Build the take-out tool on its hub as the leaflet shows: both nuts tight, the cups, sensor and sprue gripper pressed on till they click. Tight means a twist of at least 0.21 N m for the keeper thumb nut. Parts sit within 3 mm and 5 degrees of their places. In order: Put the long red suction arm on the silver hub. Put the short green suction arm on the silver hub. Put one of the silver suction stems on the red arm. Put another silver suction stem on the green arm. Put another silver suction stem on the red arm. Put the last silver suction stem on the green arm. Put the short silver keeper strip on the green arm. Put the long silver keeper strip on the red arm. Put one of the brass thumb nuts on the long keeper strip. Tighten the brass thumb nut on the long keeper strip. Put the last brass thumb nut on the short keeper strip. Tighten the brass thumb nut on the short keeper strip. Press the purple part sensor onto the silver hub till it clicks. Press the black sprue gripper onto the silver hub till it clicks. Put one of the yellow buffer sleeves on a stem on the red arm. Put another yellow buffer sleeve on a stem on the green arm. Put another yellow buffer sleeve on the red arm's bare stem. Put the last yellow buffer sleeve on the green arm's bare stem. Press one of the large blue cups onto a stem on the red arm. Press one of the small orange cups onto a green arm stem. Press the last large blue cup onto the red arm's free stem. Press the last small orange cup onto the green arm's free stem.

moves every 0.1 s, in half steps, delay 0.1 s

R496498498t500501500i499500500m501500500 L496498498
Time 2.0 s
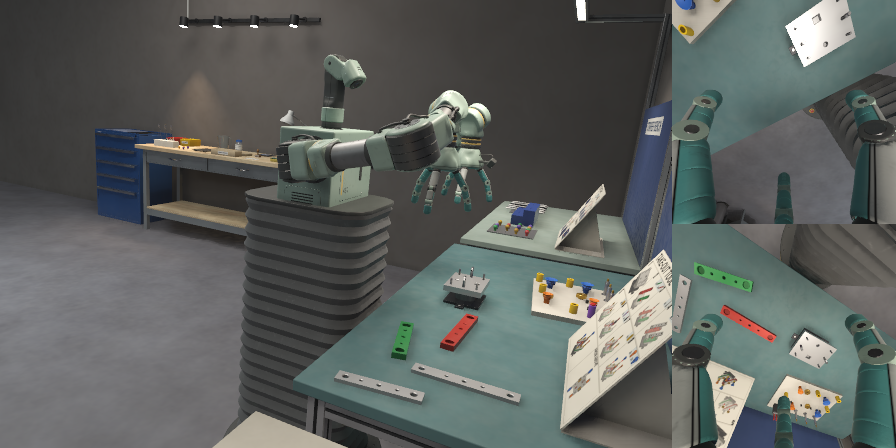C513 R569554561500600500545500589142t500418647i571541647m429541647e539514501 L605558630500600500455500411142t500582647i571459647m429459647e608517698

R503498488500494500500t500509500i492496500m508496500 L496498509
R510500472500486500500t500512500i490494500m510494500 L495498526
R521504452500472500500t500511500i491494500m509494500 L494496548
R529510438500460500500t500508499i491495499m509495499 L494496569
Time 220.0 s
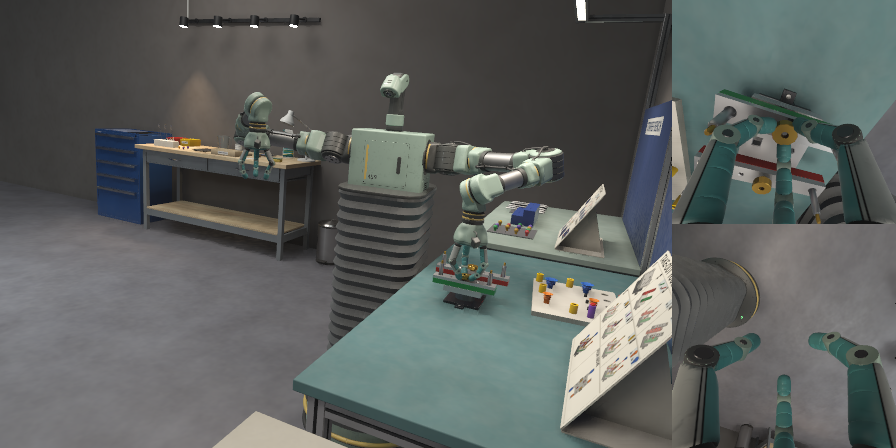C513 R434561687500600500406500535063t500461647i534520647m466520647e415529749 L599605577500600499405500468023t500520646i516491646m483490645e657528613

L499496506503574499500
L499496506502560501500
L499496506502552501500
L501494507500548500500
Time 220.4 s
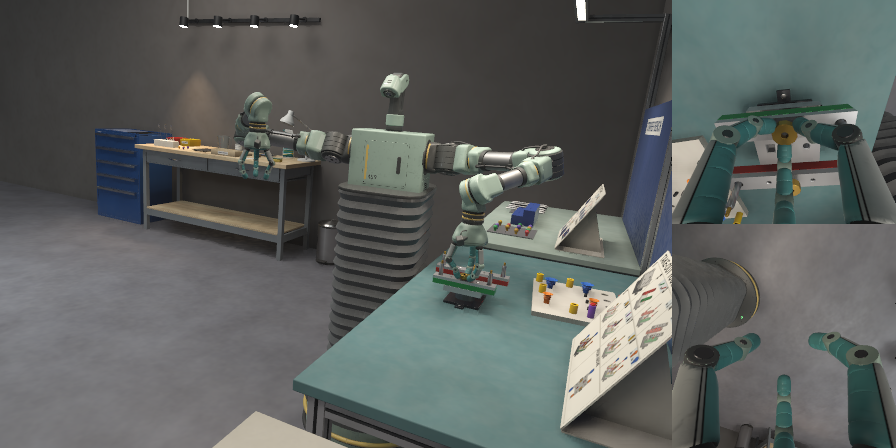C513 R434561687500600500406500535063t500461647i534520647m466520647e415529750 L599605577500600500400500508023t500520645i516490646m482490646e657527612

L501494507500548500500
L501496507500548500500i474518481m527513483
L501496507500546500500
L501496507500538500500
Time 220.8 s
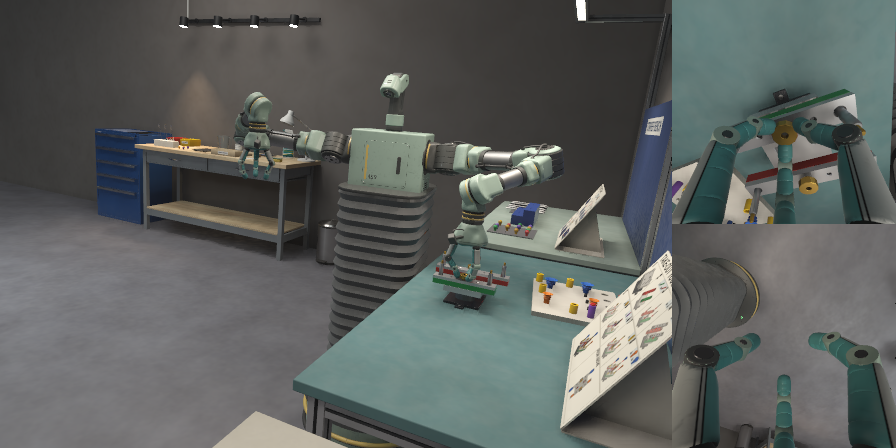C513 R433561687500600500406500535063t500461647i534520647m466520647e415529750 L599605577500600499406500533023t500520645i515490646m482491646e657526612

L501496507500530500500
L501496507503522499500i475519481m528511483
L501496507503518499500
L501496507503516499500
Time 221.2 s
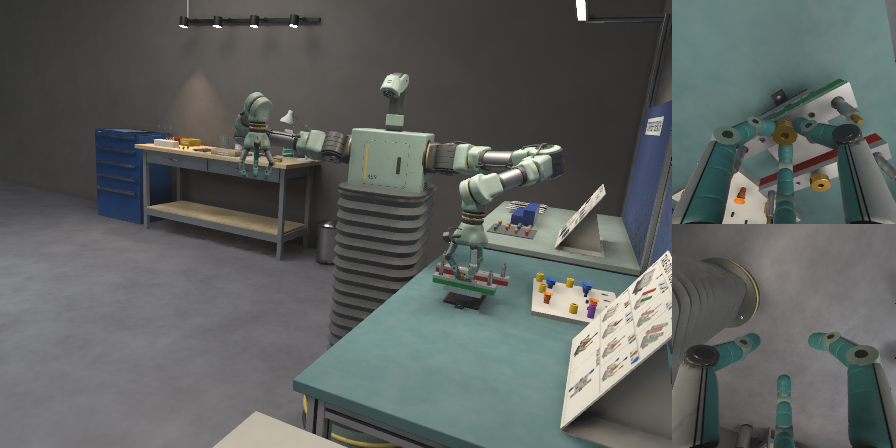C513 R433561687500600500406500535063t500461647i534520647m466520647e415529750 L599605577500600499412500548023t500520645i515489646m481492646e657526612

L503496508500516500500
L501496503500498500500i476521481m529509483
hold
Li477523481m530508483
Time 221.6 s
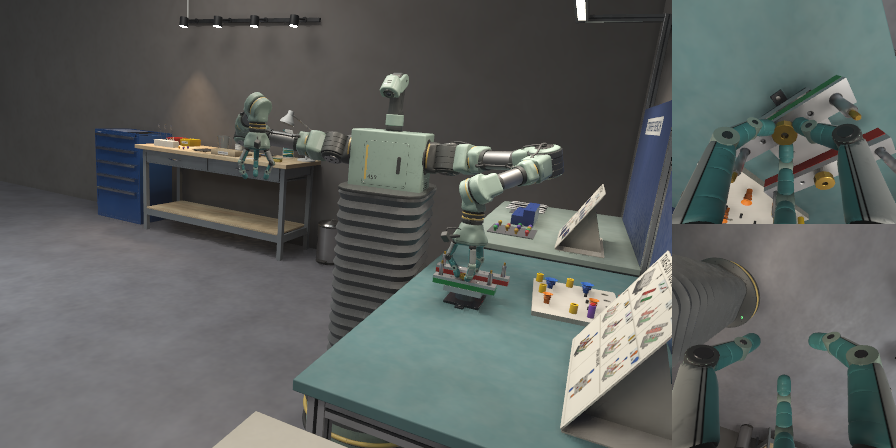C513 R433561687500600500406500535063t500461647i534520647m466520647e415529750 L598605577500600499414500552023t500520645i514488646m481492646e657525612

hold
hold
Lt500484492i482517487m524507488
Lt500494498i494506497m508503497
L500494504t500501500i500499500m499501500
